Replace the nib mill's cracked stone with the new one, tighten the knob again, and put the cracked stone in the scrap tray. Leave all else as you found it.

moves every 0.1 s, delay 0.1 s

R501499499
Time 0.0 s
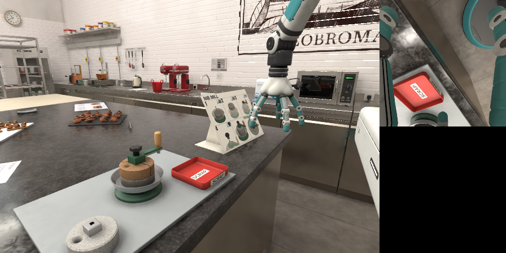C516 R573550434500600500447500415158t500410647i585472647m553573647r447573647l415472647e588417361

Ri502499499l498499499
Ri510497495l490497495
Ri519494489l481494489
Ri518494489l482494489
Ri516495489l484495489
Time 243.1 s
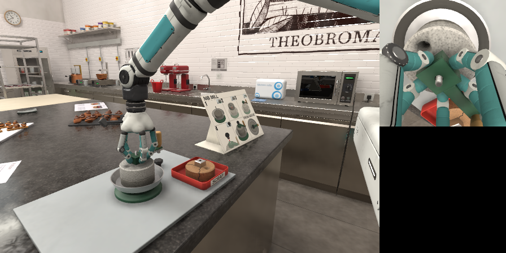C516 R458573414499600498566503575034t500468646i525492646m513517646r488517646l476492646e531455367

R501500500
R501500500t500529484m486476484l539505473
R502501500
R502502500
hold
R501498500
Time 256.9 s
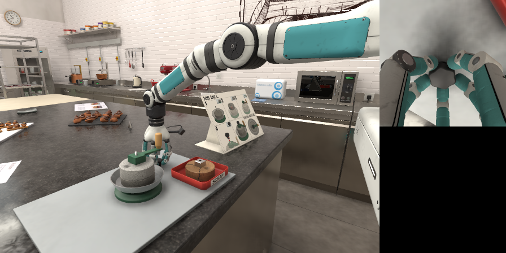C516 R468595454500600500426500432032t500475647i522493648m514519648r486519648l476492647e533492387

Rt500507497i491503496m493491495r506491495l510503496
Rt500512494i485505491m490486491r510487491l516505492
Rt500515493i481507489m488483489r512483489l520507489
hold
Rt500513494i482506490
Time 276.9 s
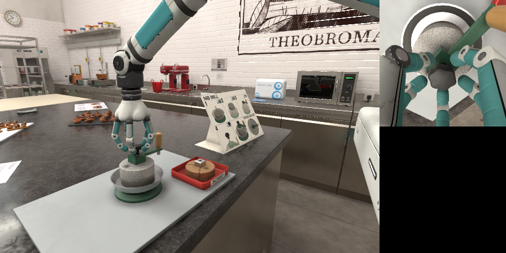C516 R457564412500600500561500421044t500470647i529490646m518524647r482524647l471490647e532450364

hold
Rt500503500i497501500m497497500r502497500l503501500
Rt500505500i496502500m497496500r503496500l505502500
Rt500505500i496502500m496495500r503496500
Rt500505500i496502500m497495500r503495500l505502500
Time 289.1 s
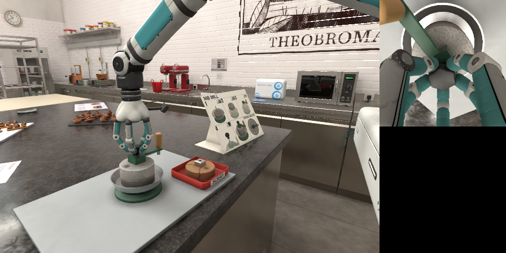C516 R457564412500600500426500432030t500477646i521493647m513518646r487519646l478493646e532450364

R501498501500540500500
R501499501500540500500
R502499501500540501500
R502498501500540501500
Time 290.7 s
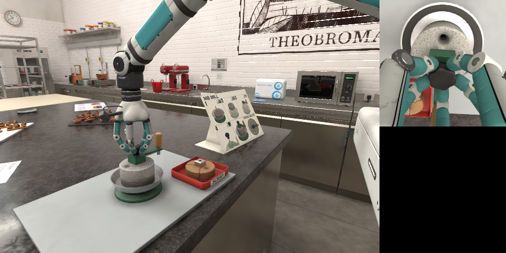C516 R457564412500600501515499599030t500477646i521493647m513518646r486519646l478492646e532450364

R502498500500540500500
R502498500500540500500
R502498500500540500500
R502499500500540500500
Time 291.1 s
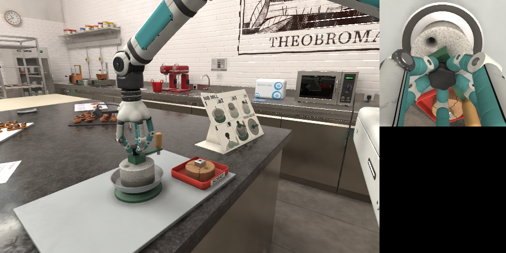C516 R457564412500600500569500572030t500477646i521493647m513518646r486519646l478492646e532451364

R502498500500540500500
R502498500500540500500
R502498500500537500500
R502498500500523500500
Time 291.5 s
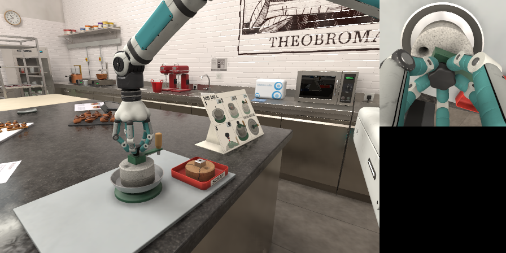C516 R457565412500600500598500520030t500477646i521493647m513518646r486519646l478492646e532451364

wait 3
Rt500511494m489487491r510486492
Rt500509496i487505493m491490494r508490494l513503494
Rt500503499i495502498m497496498r503496498l505501498
Rt500499500i501500500m501500500r499500500l499500500
hold
R501499500t500499500m500501500r500501500
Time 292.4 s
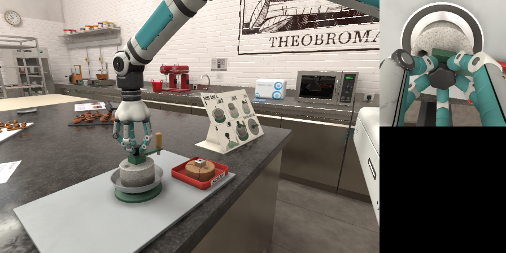C516 R457564412500600500599500514034t500475646i523493647m514519647r485520647l476492647e532451364

Ri500500499r500501499l500500499
Rt500497499i502499499m501502499r498502499l497499499
Rt500496499i504498499m503504499r497504499l496498499
Rt500497500i504499500r498503500l496499500
Ri504499501l498499501
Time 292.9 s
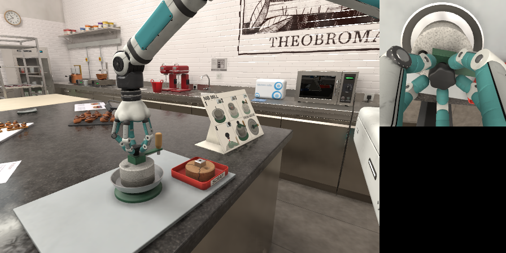C516 R457564412500600500599500514041t500472646i526491646m516523646r483523646l473491646e531451364

Rt500499501l499500501
hold
Ri501500500r500501501
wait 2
R502499500500480501500
R502499500500459500500
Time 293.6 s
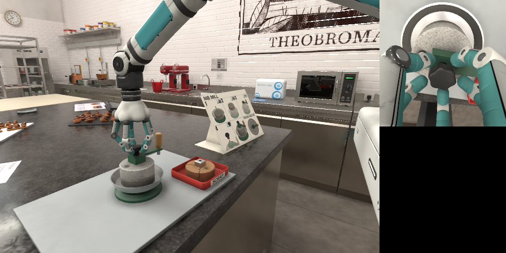C516 R457564412500600500596500526043t500471647i529491647m517524646r483525647l472491646e532451364

R501498500501452500500
R501499500500451500500
R502499500500451500500
R502499500500452500500
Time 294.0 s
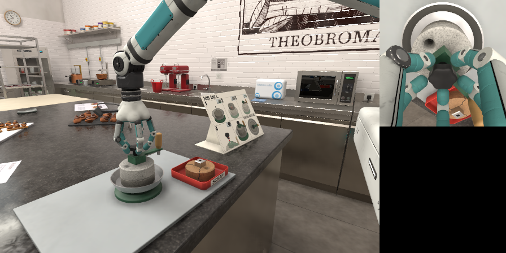C516 R457564412500600501553499585043t500471647i529491647m517524646r483525647l472491646e532450364

R501499500500452500500
R501499500500451500500
R502499500500451499500
R502499500500452499500
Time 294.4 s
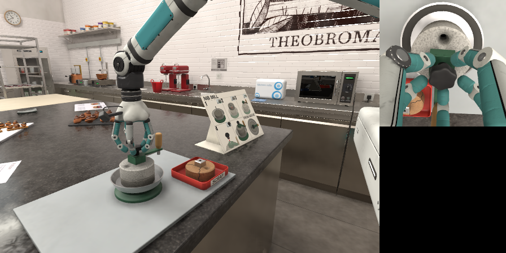C516 R457564412500600501481499598043t500471647i529491647m517524646r483525647l472491646e532450364

R501499500500452500500
R501498501500451500500
R502498501500451500500
R502499500500452500500
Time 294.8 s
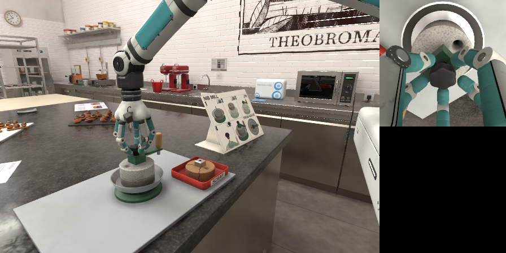C516 R457564412500600501419499559043t500471647i529491647m517524646r483525647l472491646e532450364

R501499500500452500500
R501499500500451499500
R502499500500451499500
R501499500500452500500
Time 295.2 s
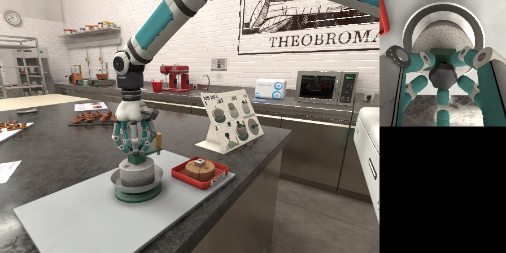C516 R457564412500600501401500488043t500471647i529491647m517524646r483525647l472491646e532451364

R501499500500452500500
R502499500500451500500
R502499500500451500500
R501499500500452500500
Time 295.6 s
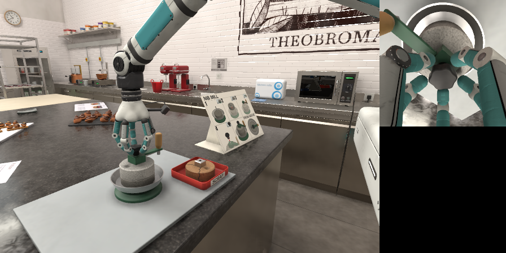C516 R457564412500600501435500424043t500471647i529491647m517524646r483525647l472491646e532450364

R501499500500452500500
R501499500500451500500
R502499500500451500500
R502499500500452500500
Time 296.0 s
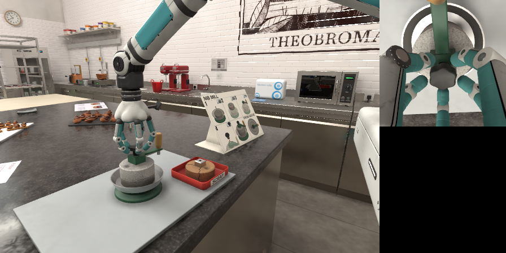C516 R457564412500600500504500400043t500471647i529491647m517524646r483525647l472491646e532451364

R501499500500452500500
R501499501500455500500
R502499500500472500500
R502499500
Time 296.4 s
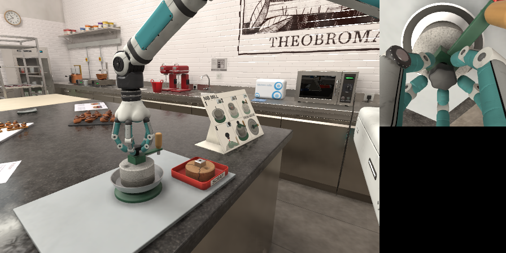C516 R457564412500600500560500420043t500471647i529491647m517524646r483525647l472491646e532451364

hold
R501499500500500500500
Rt500502500i498500500r501498500l501501500
Rt500505500i495501500m498497501r503495500l504502500
hold
Rt500505500i495502500m498496500r503495500l505501500
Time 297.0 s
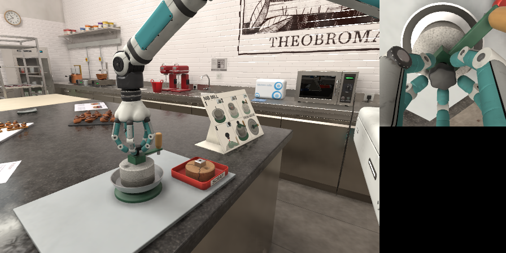C516 R457564412500600500561500421038t500474647i526491647m517523647r484522647l474492647e531451364

Rt500505500i495502500m497495500r503495500l505501500
Rt500501500i495502500m497495500r502497500l505501500
Rt500499500i499500500m496496500r500500499l501500500
Rt500506497i492502496m496495496r505493496l506502497
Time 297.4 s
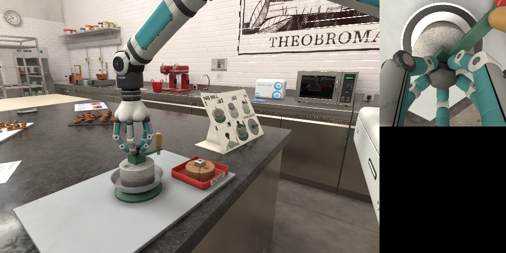C516 R457564412500600500561500421033t500475647i523492648m514519648r486520648l477492647e531451364

Rt500512495i486505492m492490493r509487492l513504493
Rt500514494i483506491m491488491r511485491l516506491
Rt500512494
Rm491487492
Rt500512494i484505491r511485491l516505492
Ri483505491
Rr511484491
Rt500513494m490486491r511484490l517505491
Ri482506490
R502498500500503500500
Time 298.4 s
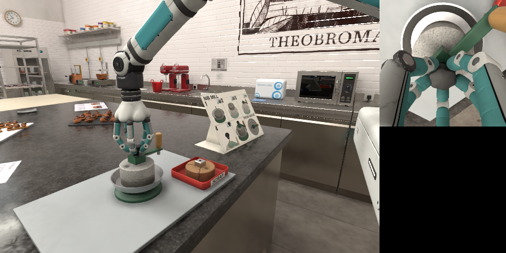C516 R457565412500600500561500421030t500478647i521493647m514518646r487519647l478493646e531451364

R502498500500517501500
R501498500500532501500
R501498500500539500500
R501498500500540500500
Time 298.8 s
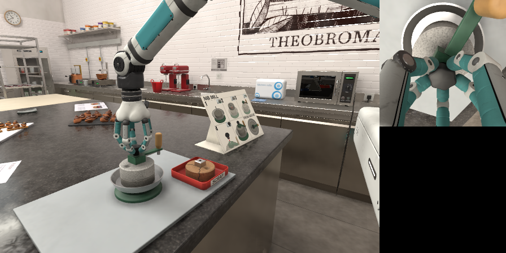C516 R457564412500600500525500403030t500478647i521493647m514518646r487519647l478493646e532451364

R501498500500540500500
R501498500500540500500
R501498500500540500500
R501498500500540501500
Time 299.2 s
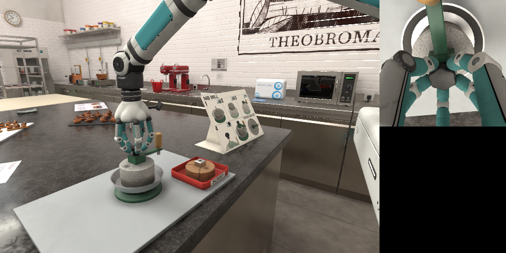C516 R457565412500600500464501407029t500478647i521493647m514518646r487519647l478493646e531451364

R501498500500540501500
R501498500500540500500
R501499500500540500500
R501499501500540501500
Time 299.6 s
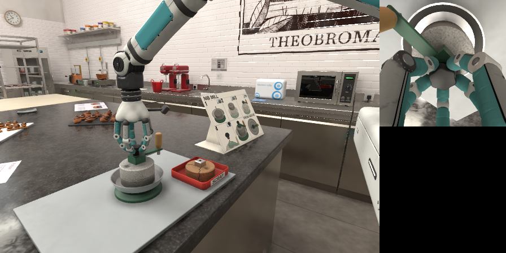C516 R457565412500600501417501445029t500477647i521493647m514518646r487519647l478493646e531451364

R502498501500540501500
R501498500500540500500
R501499500500540500500
R501498500500540501500t500513493m489486491r510483490l517504491
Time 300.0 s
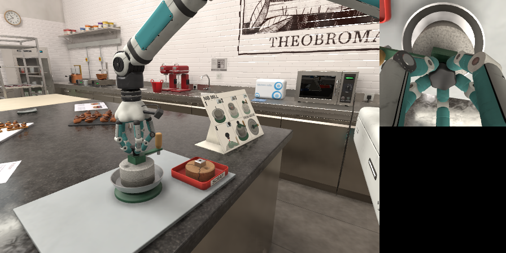C516 R457565412500600501400500503029t500477647i521493647m514518646r487519647l478493646e531451364

R502498500500540501500
R502499501500540500500
R501498501500540500500
R501498500500540501500
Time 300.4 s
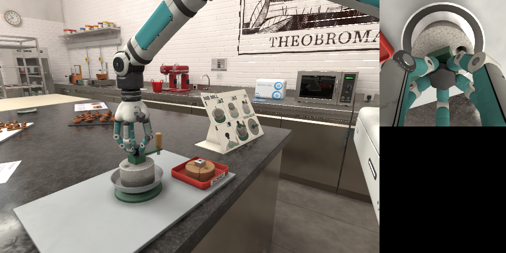C516 R457565412500600500420500560029t500477646i521493647m514518646r487518647l478493646e531451364

R502499500500540501500
R502499500500540500500
R502499500500540500500
R502498500500540500500
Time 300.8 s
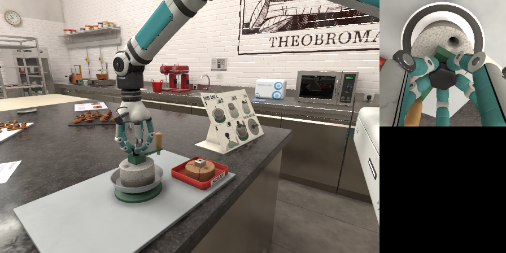C516 R457565412500600500470500595029t500477646i521493647m513518646r486518647l478493646e531451364

R502498501500540500500
R502499501500540501500
R502499500501540501500
R501498500500540500500
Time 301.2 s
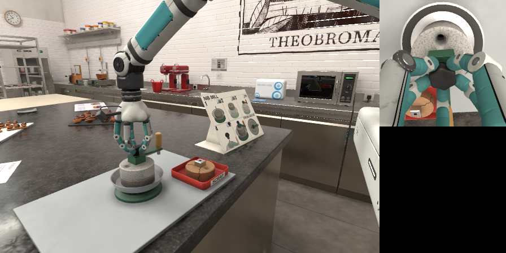C516 R457565412500600501530499595029t500477646i521493647m514518646r487518647l478493646e532450364

R501499500500540500500
R502499501500540500500
R502498500500540501500
R502498500500540501500
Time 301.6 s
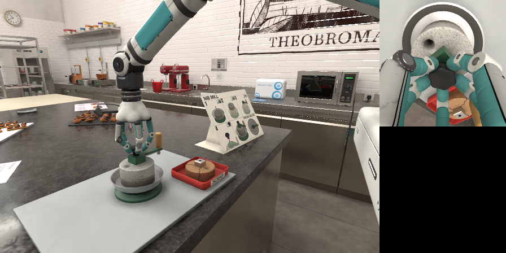C516 R457565412500600500580500560029t500477646i521493647m514518646r487518647l478493646e532451364

R502499500500540500500
R502499500500537500500
R502499500500523500500
hold
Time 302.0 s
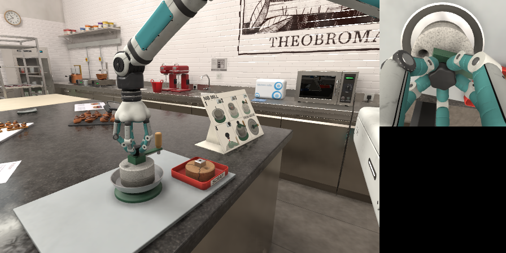C516 R457565412500600500599500514029t500477646i521493647m513518646r486518647l478493646e532451364

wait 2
Rt500507497i491503496m495493496r505491496l509502496
Rt500501500i499500500m500499500r500499500l501500500
Rt500499500i501500500m500501500r500501500l499500500
Rm500501500r500501500
Rt500500499i500500499m500501499r500501499l499500499
Rt500499499i501500499m501501499r499501499
Rt500495500i505499500m503504500r497504500l495499500
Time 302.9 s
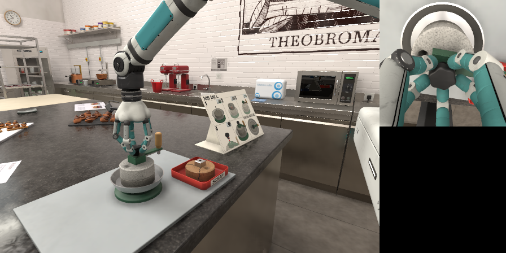C516 R457565412500600500599500514034t500475647i523492647m515520646r486520647l476492646e531451364

Rt500494500i506498500r496505500
Rt500496500r497503500
Rt500499500i502499500
hold
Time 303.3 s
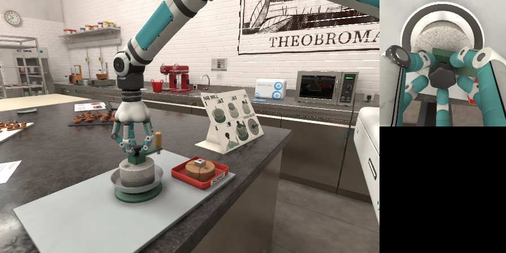C516 R457565412500600500599500514044t500470646i529490647m517524647r482524646l472491647e531451364

hold
R501498500500479500500
R501498500500459500500
R501499500500452500500
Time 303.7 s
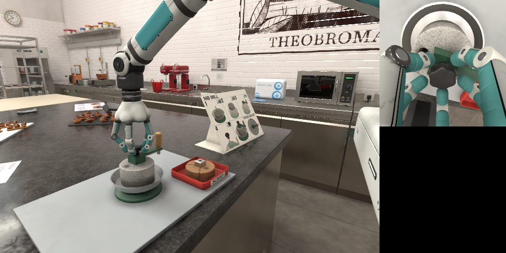C516 R457565412500600500590500544044t500470647i529490647m518524647r482524646l472491647e531451364

R501499501500451500500
R501499501500452500500
R502499500500452500500
R502499500500451500500
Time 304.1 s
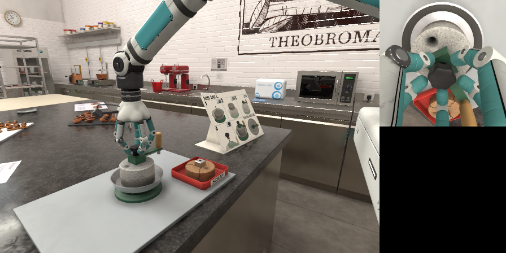C516 R457565412500600501537499593044t500470647i529490647m518524647r482524646l472491647e531451364

R501499500500451500500
R501499500500452500500
R501499500500452500500
R502499500500451500500
